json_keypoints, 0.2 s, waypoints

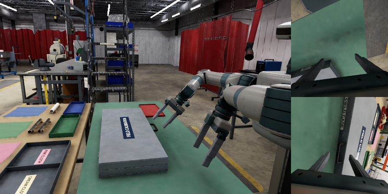R 513 -428 93, 67 0 -74, 74 1 67, 81. L 469 42 141, 36 -7 -93, 20 98 1, 128. Base. Camera 819 674 537, -18 -95 -24, -98 18 2
{"right": {"points": [432.5, -429.0, 181.5, 476.0, -428.9, 58.8, 550.6, -428.1, 126.7]}, "left": {"points": [425.2, 49.8, 252.3, 483.5, 114.2, 141.2, 454.2, -30.9, 140.3]}, "base": [0.0, 0.0, 0.000]}

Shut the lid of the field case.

{"right": {"points": [437.2, -428.3, 226.5, 459.5, -428.6, 95.2, 553.8, -427.6, 162.1]}, "left": {"points": [426.3, 50.1, 251.7, 484.5, 114.3, 140.6, 455.2, -30.4, 139.7]}, "base": [0.1, -0.5, 0.000]}
